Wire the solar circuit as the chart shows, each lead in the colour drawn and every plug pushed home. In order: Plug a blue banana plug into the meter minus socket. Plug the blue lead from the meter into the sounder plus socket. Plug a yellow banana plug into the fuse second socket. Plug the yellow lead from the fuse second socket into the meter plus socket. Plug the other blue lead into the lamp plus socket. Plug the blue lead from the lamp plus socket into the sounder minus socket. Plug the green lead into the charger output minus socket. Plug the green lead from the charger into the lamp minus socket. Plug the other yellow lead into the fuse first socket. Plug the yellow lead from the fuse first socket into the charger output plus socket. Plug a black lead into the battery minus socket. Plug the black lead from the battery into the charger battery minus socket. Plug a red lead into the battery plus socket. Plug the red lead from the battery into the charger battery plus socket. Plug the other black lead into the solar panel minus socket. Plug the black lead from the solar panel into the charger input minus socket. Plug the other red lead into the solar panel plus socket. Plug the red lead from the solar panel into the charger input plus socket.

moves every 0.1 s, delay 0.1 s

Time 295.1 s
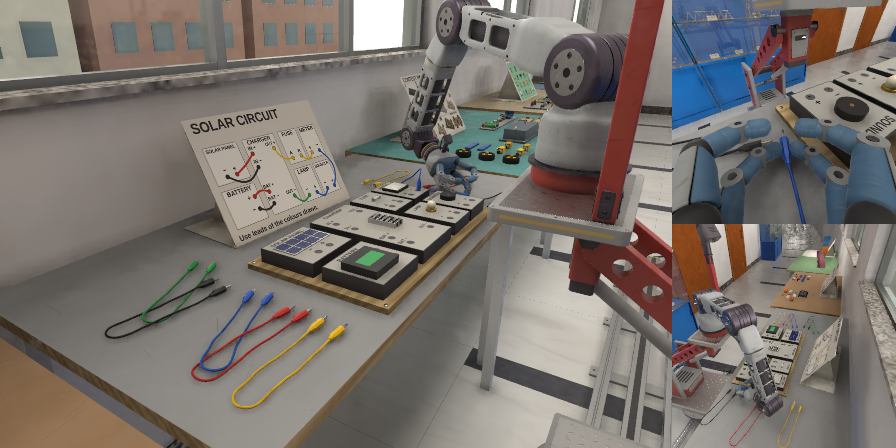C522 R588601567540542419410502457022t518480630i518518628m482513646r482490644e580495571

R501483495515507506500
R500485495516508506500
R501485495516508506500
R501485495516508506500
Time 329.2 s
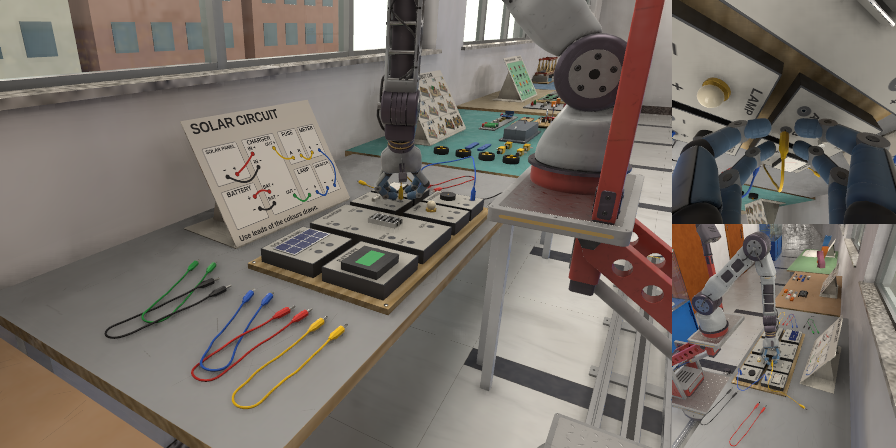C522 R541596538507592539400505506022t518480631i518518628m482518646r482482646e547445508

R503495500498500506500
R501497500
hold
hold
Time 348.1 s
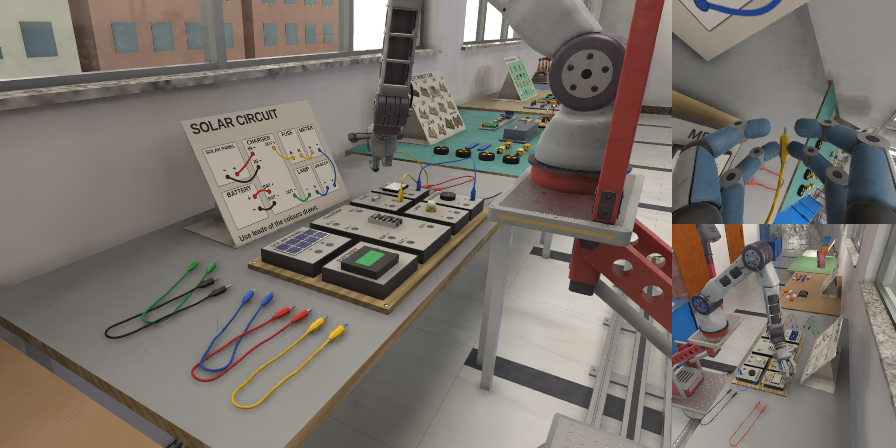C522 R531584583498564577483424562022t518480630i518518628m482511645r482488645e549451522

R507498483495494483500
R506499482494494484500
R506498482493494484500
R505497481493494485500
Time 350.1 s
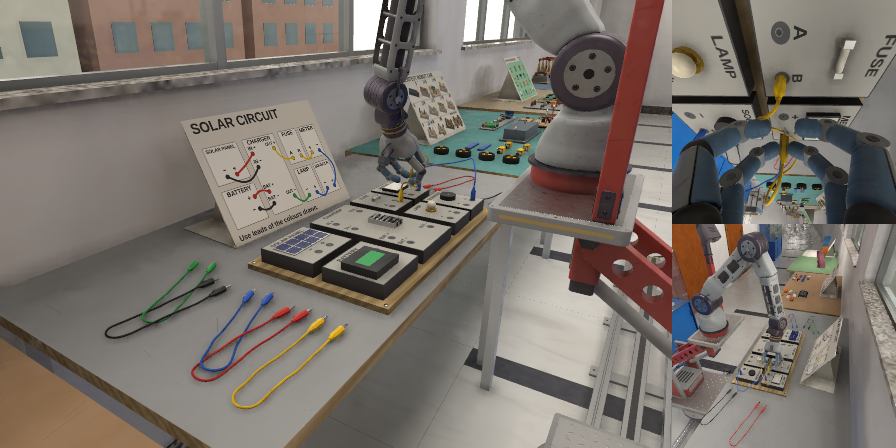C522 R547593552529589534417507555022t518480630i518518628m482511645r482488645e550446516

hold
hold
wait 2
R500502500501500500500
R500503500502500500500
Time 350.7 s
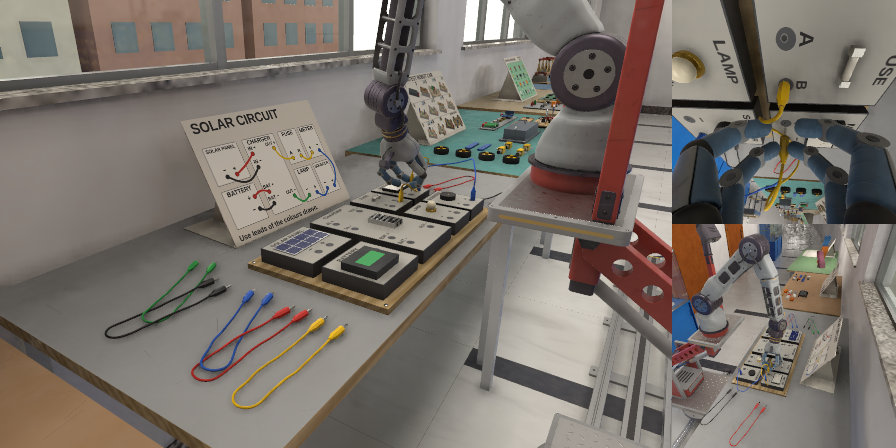C522 R548594552529590533416507554022t518481630i518518628m482511645r482488645e550447517

R501504499502500500500
R501504499502500500500
R501504499
R500503500
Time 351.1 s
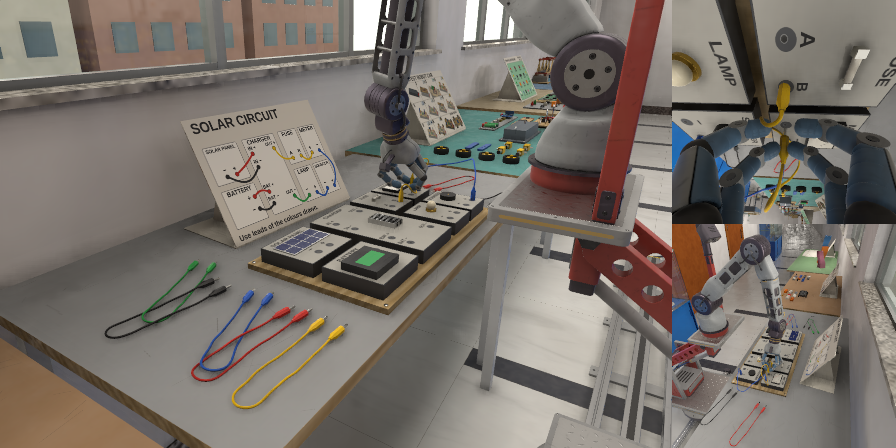C522 R548596552529589535416506554022t518481630i518518628m482511645r482488645e549448517

R500502500
R500503500
hold
R499502500
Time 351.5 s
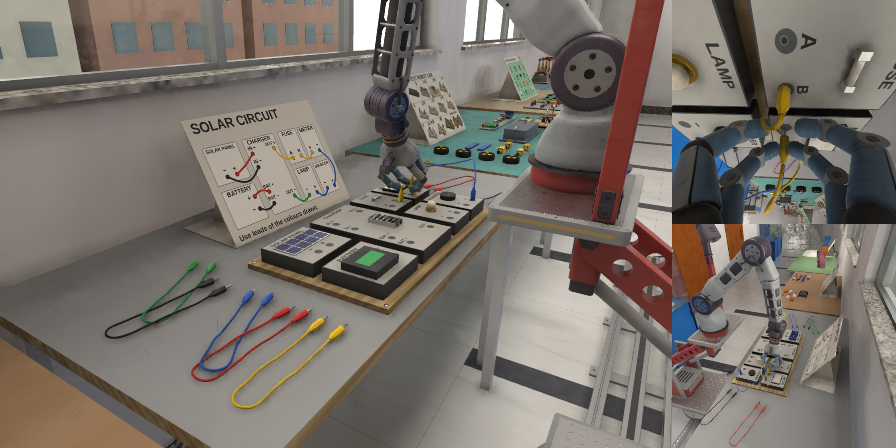C522 R548597552529589536416506554022t518481630i518518628m482511645r482488645e548449517

R499502500
R499503500
hold
hold
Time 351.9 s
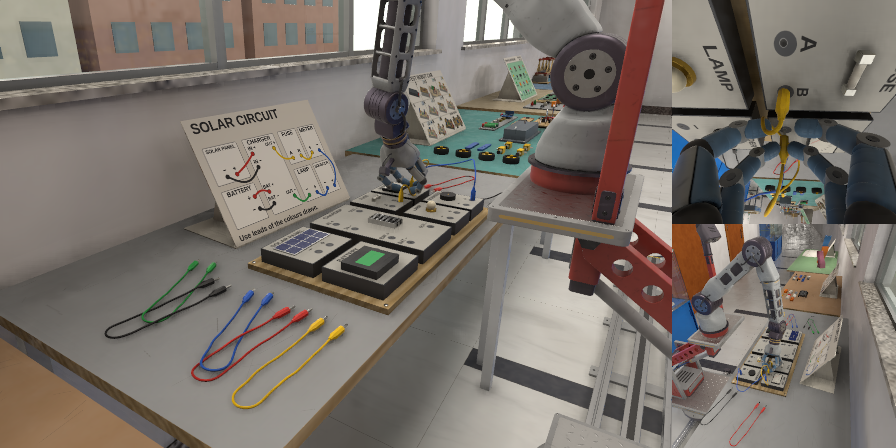C522 R548597552529589536416506554022t518481630i518518628m482511645r482488645e547450517

hold
R500502500
R500503500
R500504500
R500504500
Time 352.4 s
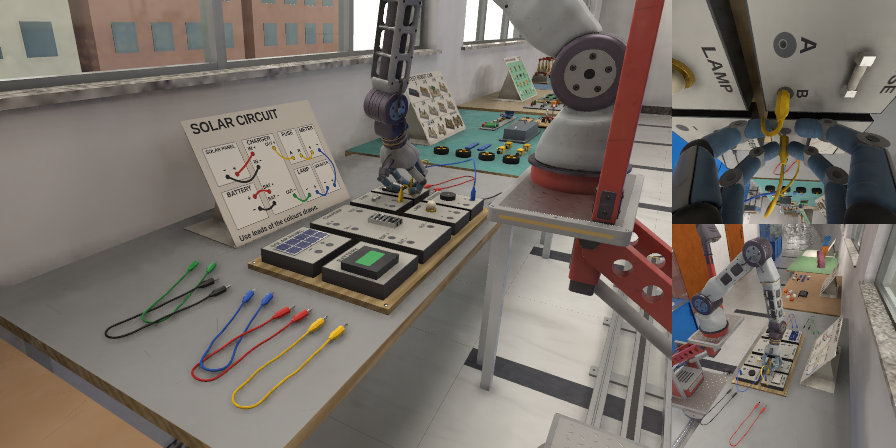C522 R547598552529589536416506554022t518481630i518518628m482511645r482488645e547450517

R501504500
R501504500
hold
hold
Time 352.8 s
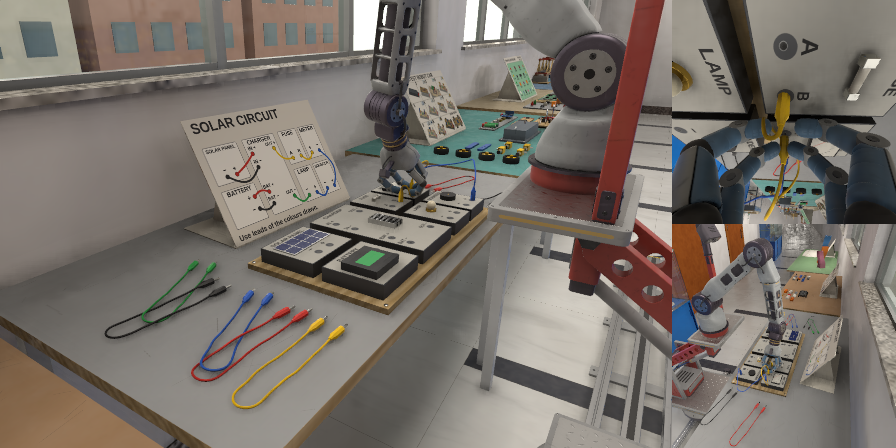C522 R548599551529589536416506554022t518481630i518518628m482511645r482488645e546451518

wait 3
Rm500507498r500492499
Rr500493498
Rr500493498
Rm500507501r500495501
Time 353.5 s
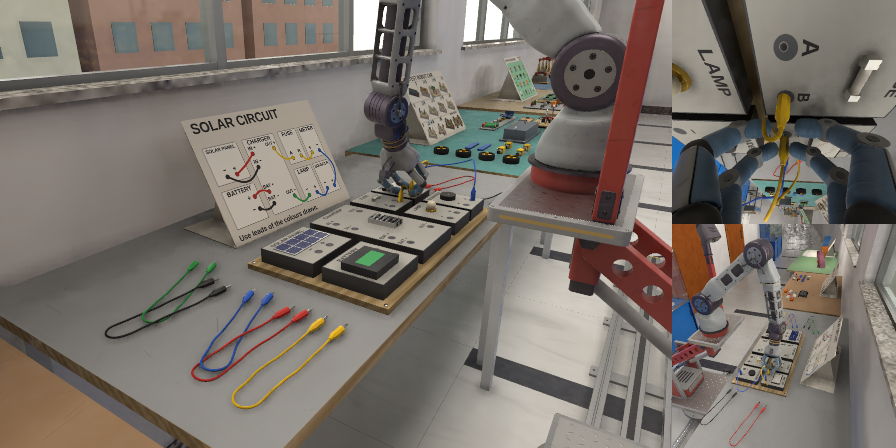C522 R548599551529589536416506554022t518481630i518518628m482516643r482483643e546451518

Rm500503503r500499502
Rm500500502r500502502
Rm500498502r500502502
hold
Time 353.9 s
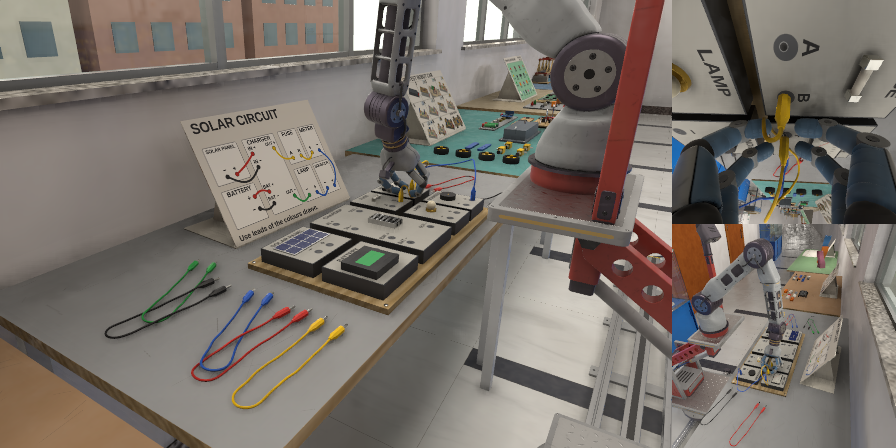C522 R548599551529589536416506554022t518481630i518518628m482519645r482481645e546451518

Rm500499501
Rm500500501
Rm500500501
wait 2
R500498500500500501500
R501495501499500503500
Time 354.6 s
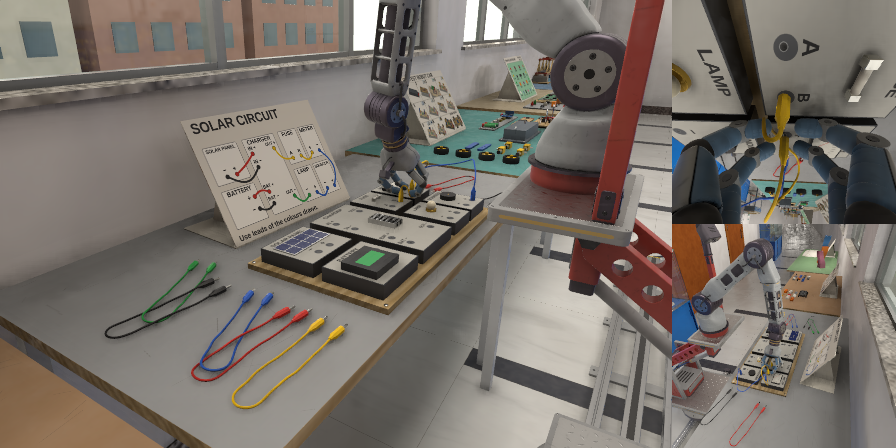C522 R548599551529589535416505554022t518481630i518518628m482518647r482482646e547451518

R502492501498500505500
R502490501497500506500
R502491500497500505500
R501493501498500504500
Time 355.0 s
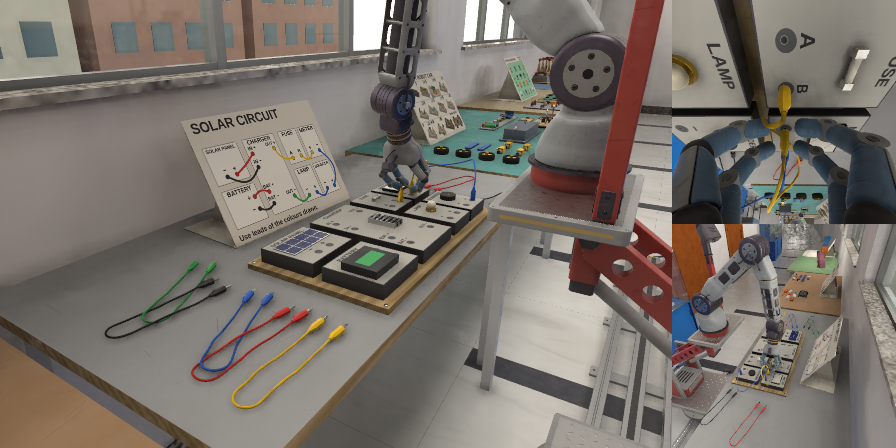C522 R548596552522592532416501554022t518480630i518518628m482518647r482482646e552446518

hold
hold
hold
hold
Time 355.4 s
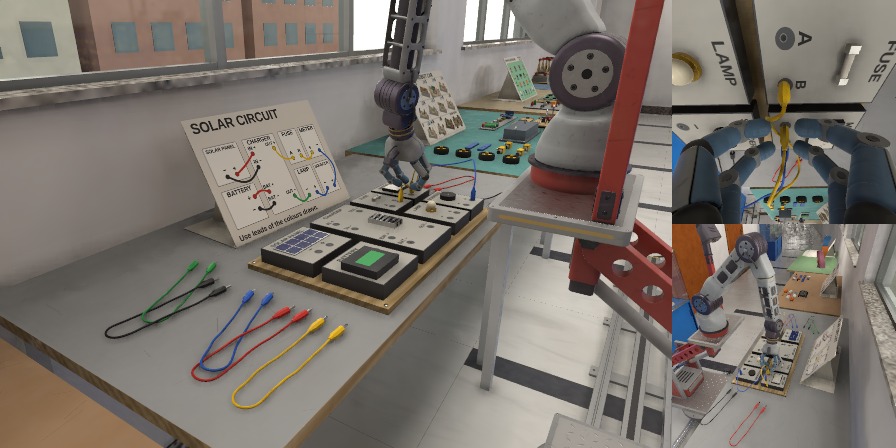C522 R548595552521593532416500554022t518480630i518518628m482518647r482482646e554445518

Rm500492500r500508500
Rm500490499r500509500
Rm500490499r500509500
Rm500493499r500507499
Rm500492498r500507498
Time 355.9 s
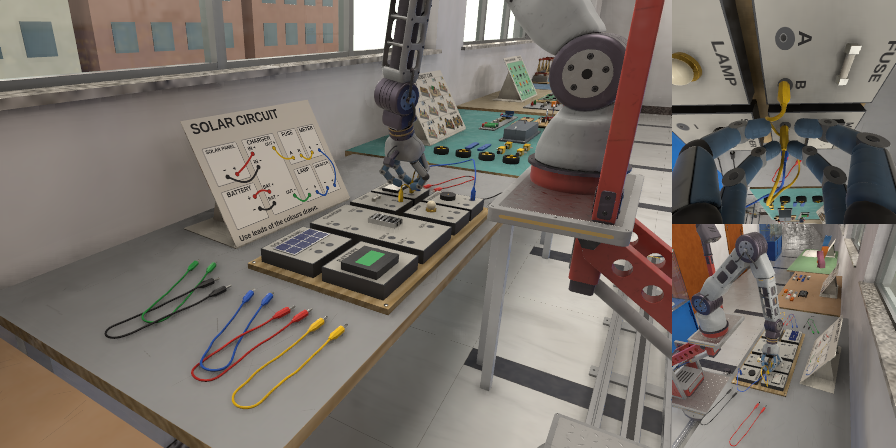C522 R548595552521593532416500554022t518480631i518518628m482510647r482490647e554445518

Rm500489497r500511497
Rm500487495r500513495
Rm500486494r500514495
Rm500485493r500515493
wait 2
R500502500
R500503499
R500504499
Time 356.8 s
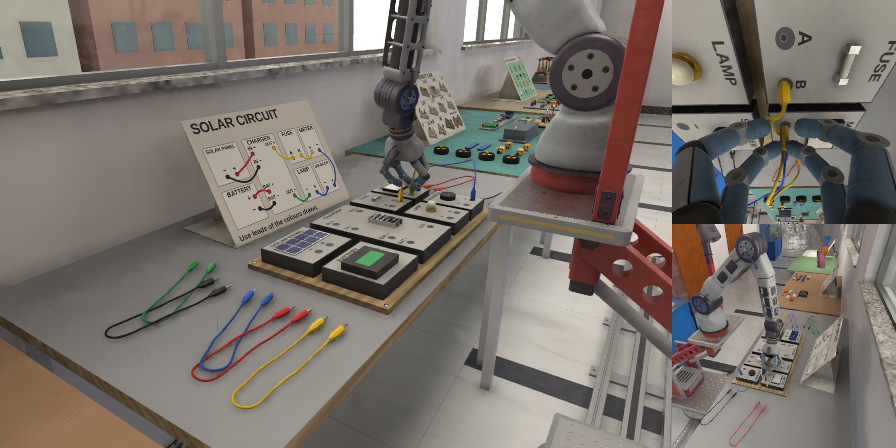C522 R548595552521592532416500554022t518480630i518518628m482509647r482491647e553445518

R500505500
R500505500m500496498r500504498
R500506500m500493497r500507497
R500506499m500490495r500510496
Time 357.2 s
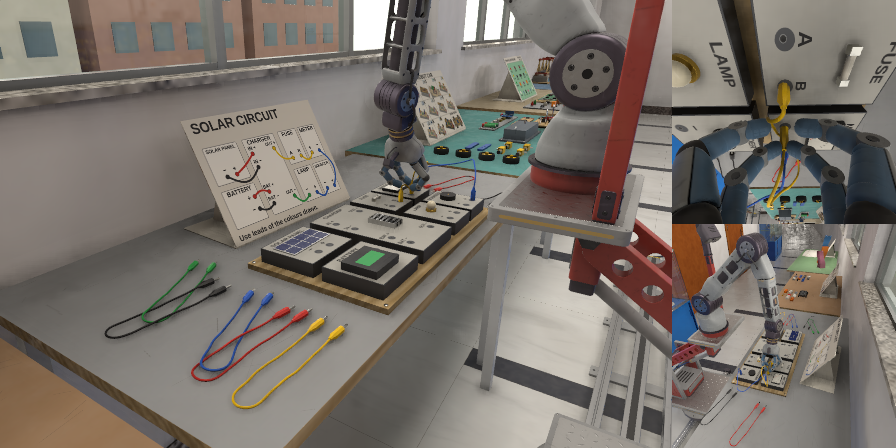C522 R548596552521592532416500554022t518480630i518518628m482510647r482490646e553446519

R501506499m500487494r500513495
R501506499499500501500m500486494
R500506500
hold
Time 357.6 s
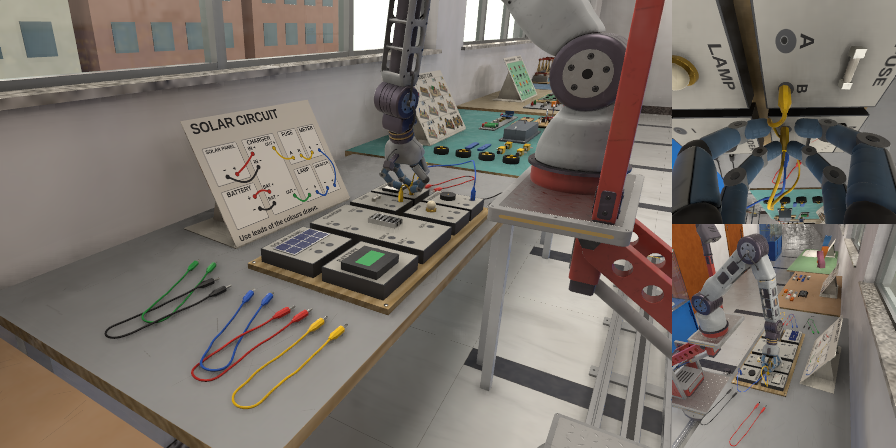C522 R548597552520592532416500554022t518480630i518518628m482510646r482491646e552447519

hold
hold
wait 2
R500502499
R500500500
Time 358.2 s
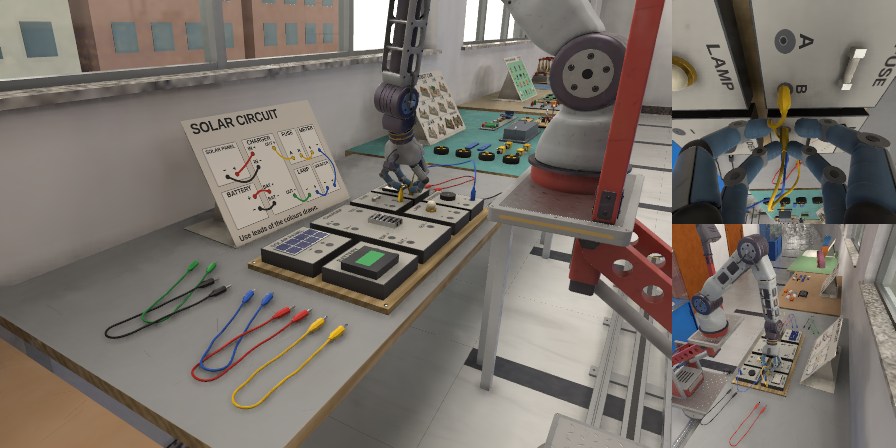C522 R548597552521592532416500554022t518480630i518518628m482510646r482491646e552447519

R501497500
R501495500
hold
R500498500m500494498r500504498
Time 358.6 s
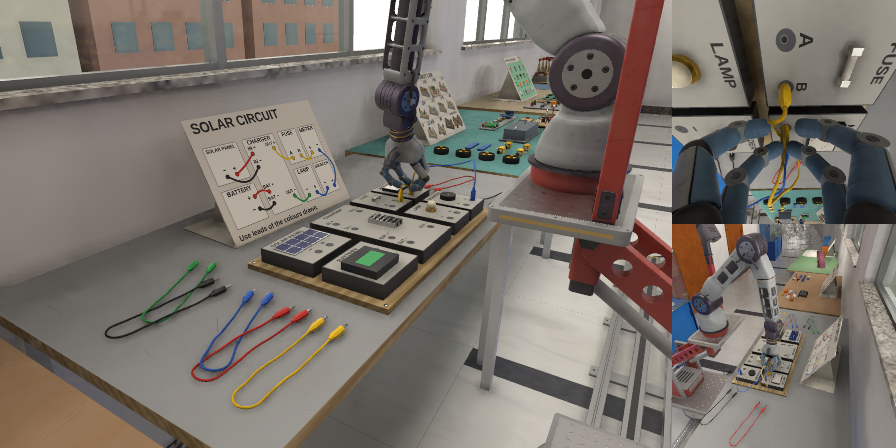C522 R548595552520593531416500554022t518480631i518518628m482509646r482492646e553445519

Rm500491498r500506498
Rm500489497r500508497
Rm500488496r500511495
Rm500507499r500493499
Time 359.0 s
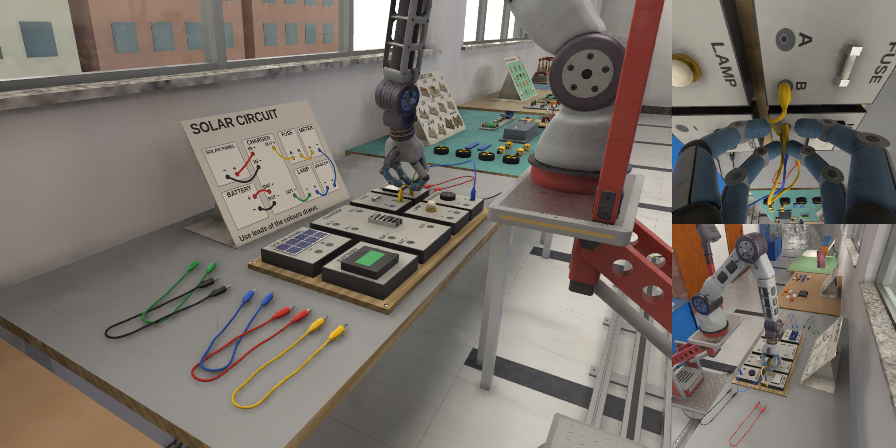C522 R548595552520593531416500554022t518480631i518518628m482509647r482491647e554445519

hold
Rr500493499
Rm500509500r500492500
Rm500505500r500496501
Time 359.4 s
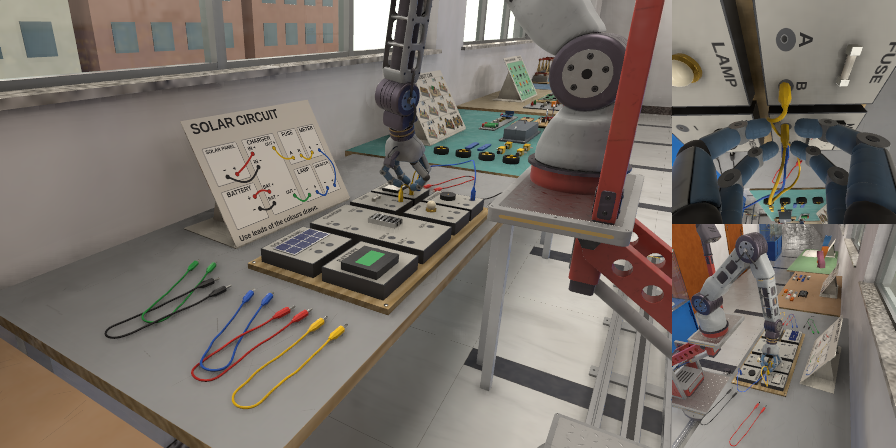C522 R548595552520593531416500554022t518480631i518518628m482516646r482484645e554445519

Rm500502500r500498501
hold
hold
Rm500499501
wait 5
R500499500
hold
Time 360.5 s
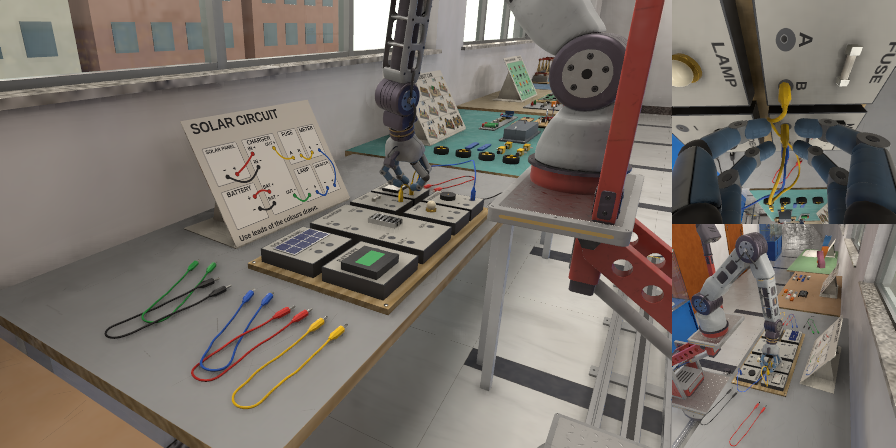C522 R548595552520593531416500554022t518480631i518518628m482518647r482482646e554445519

hold
R500499500
hold
R500498500e500498499
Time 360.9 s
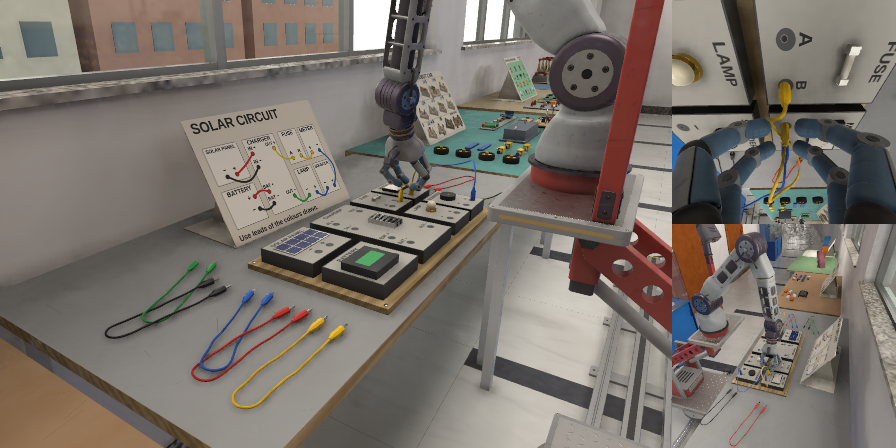C522 R548595552520593531416500554022t518480631i518518628m482518647r482482646e554445518

R500498500
R500497500
R500499500
R501497500e501498499
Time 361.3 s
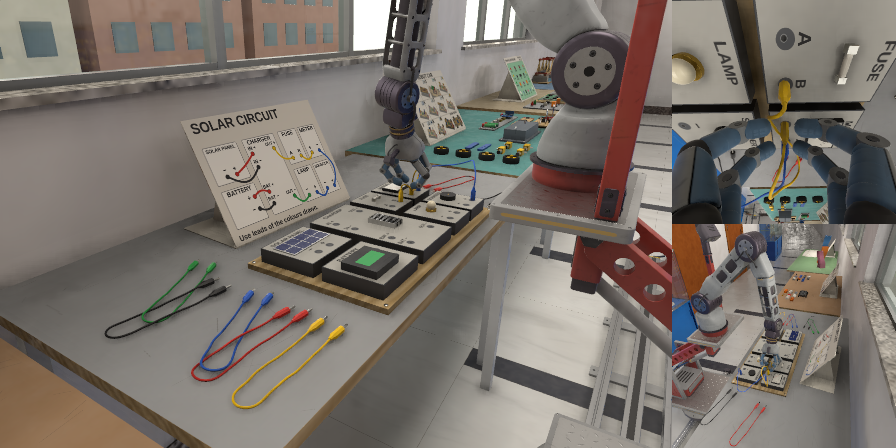C522 R548594552520593531416500554022t518480631i518518628m482518647r482482646e554444518

R500497500
R500497500
R499498500e501498499
R500496500e501497499
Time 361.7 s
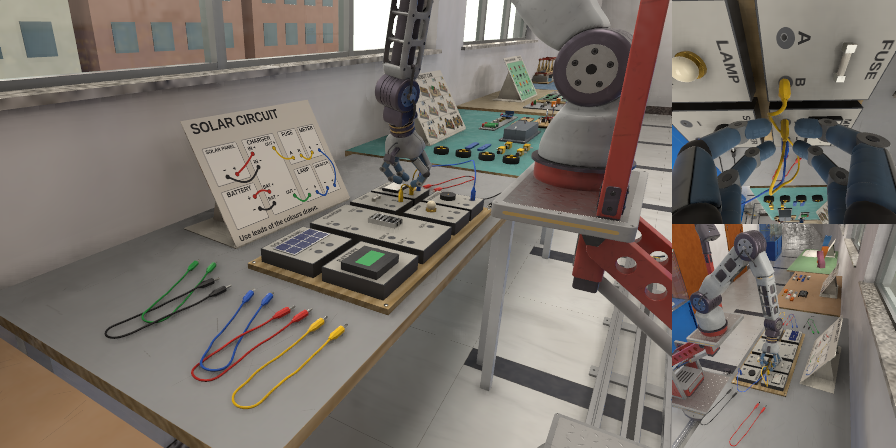C522 R548593552520593531416500554022t518480631i518518628m482518647r482482646e555443518

R500496500
R500497500
R500497500
R501495500e502496498
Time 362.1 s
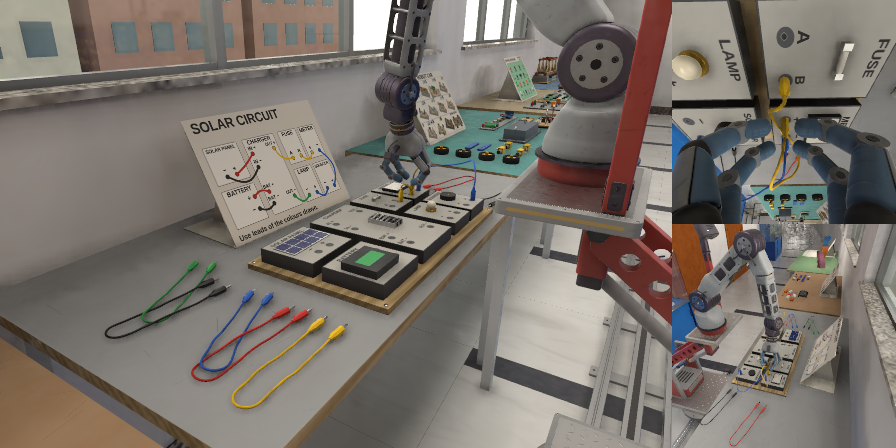C522 R548591552520593531416500554022t518480631i518518628m482518647r482482646e555442517

R500495500
R500496500
R499497500e501497498
R501495500
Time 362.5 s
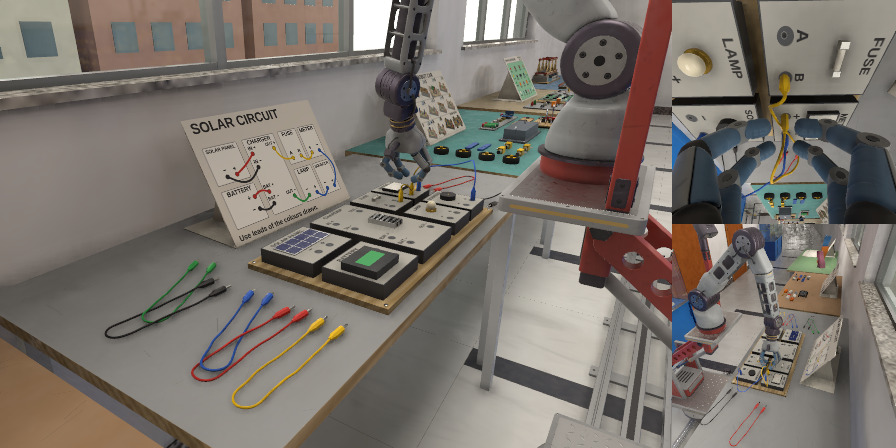C522 R548590552520593531416500554022t518480631i518518628m482518647r482482646e556440517

R500495500e502496498
R499496500e502497499
R500494499
R500494500e503495498
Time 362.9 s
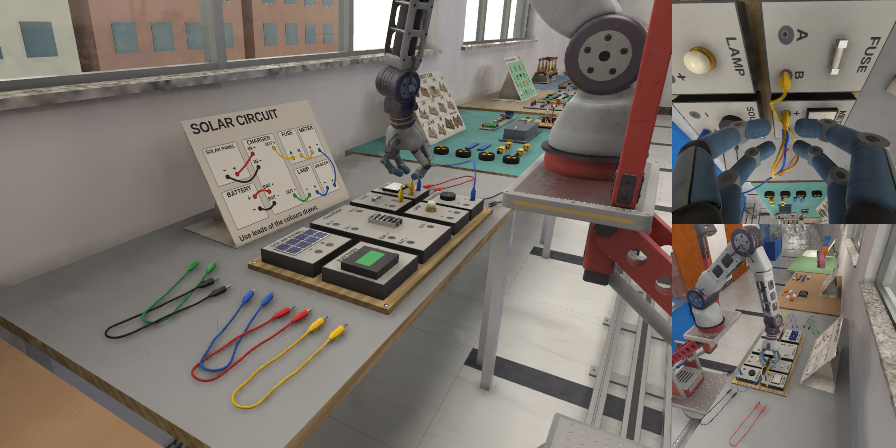C522 R549587551520593531416500554022t518480631i518518628m482518647r482482646e557438516

R499496501
R501494500e503496498
R500495500e503496498
R501494499e503496498
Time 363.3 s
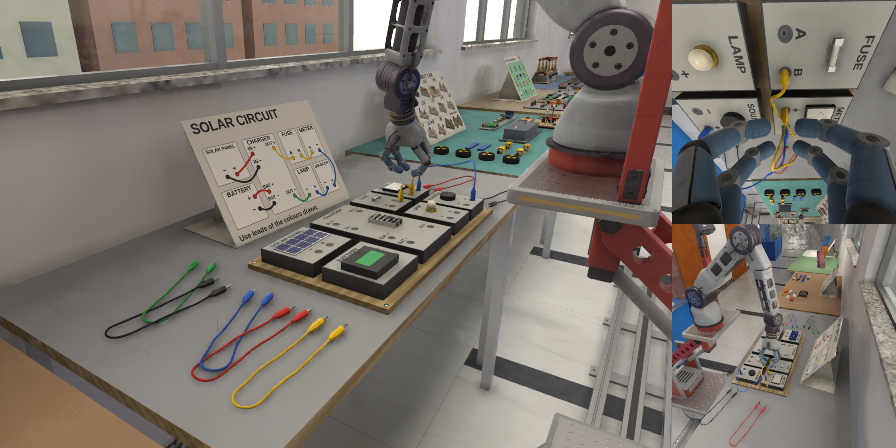C522 R549585552520593531416500554022t518480631i518518628m482518647r482482646e558437515

R500494500
R499495501e502496498
R500495500
R501494499e503495498
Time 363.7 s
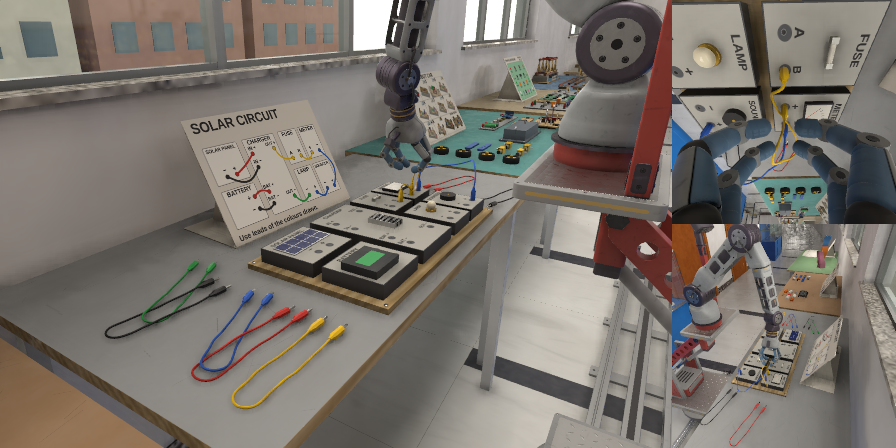C522 R549583551520593531416500554022t518480631i518518628m482518647r482482646e560435514

R499495500
R500493500
R499495501e503496498
R501494500e504495498
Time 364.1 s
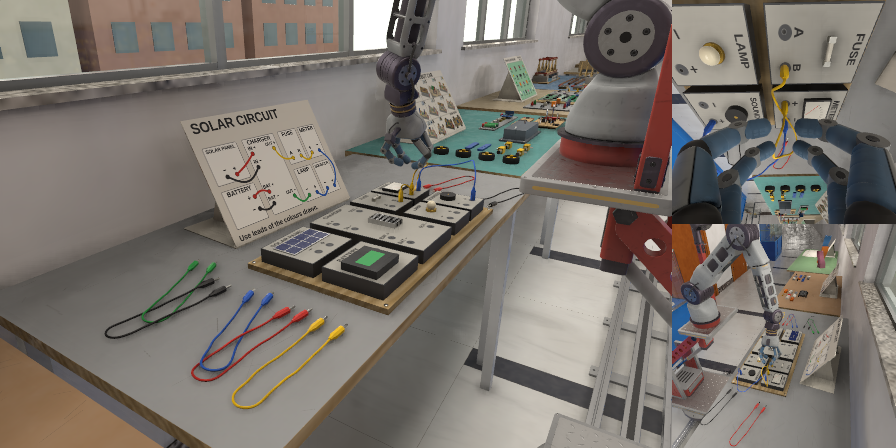C522 R548581552520593531416500554022t518480631i518518628m482518647r482482646e561433513

R501493499
R500494500e504495498
R499495501
R501493500e504495497
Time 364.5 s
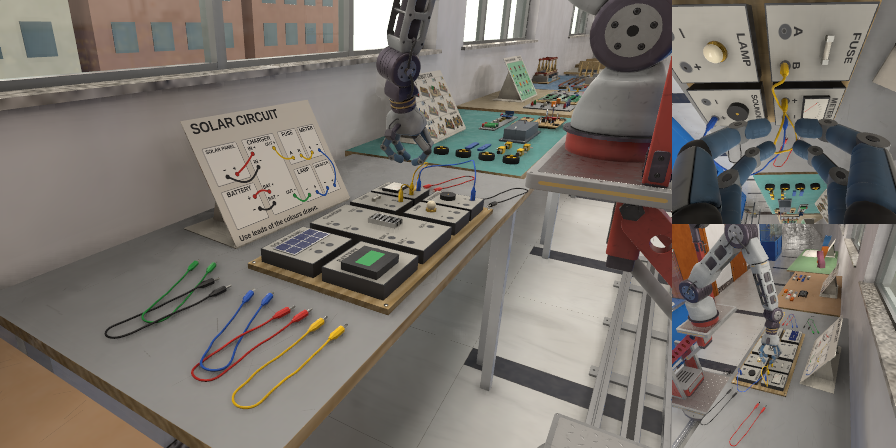C522 R549578551520593531416500554022t518480631i518518628m482518647r482482646e562431512

R499495500
R500494499e503496497
R500494500e504496497
R501494500
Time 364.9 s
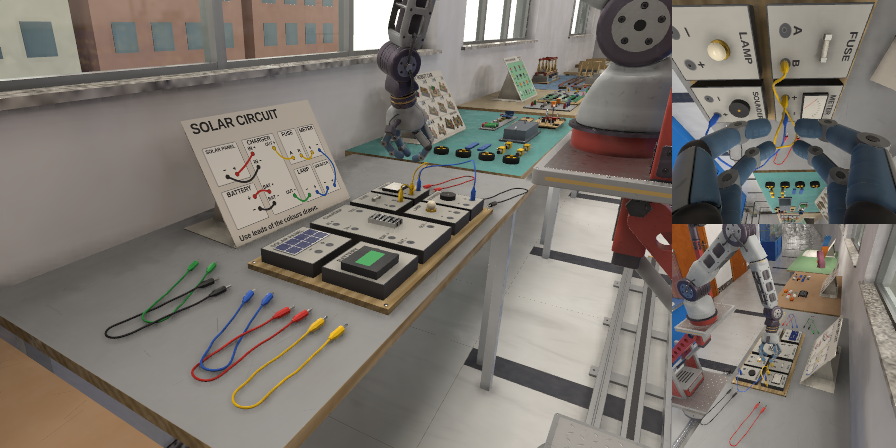C522 R549576551520593531416500554022t518480631i518518628m482518647r482482646e564430511

R500494500e504496498
R499496501e503497498
R501493500
R500494500e504496497
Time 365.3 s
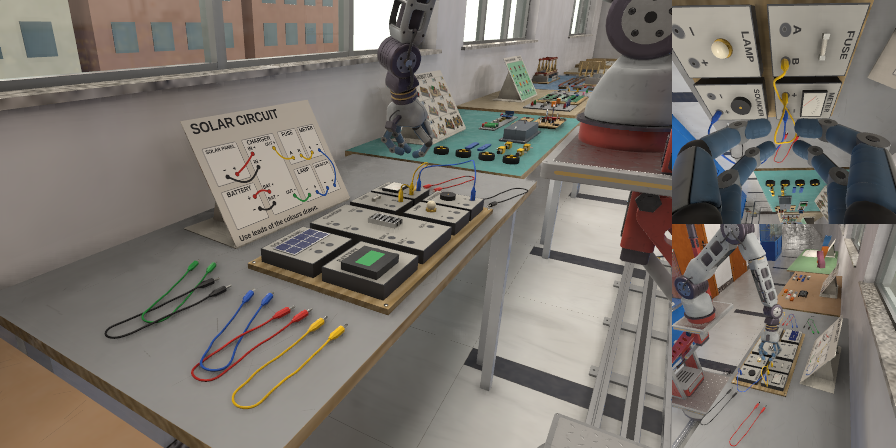C522 R549573551520593531416500554022t518480631i518518628m482518647r482482646e566428510

R499496500
R501494499e504496497
R499495501
R501494500e504497497
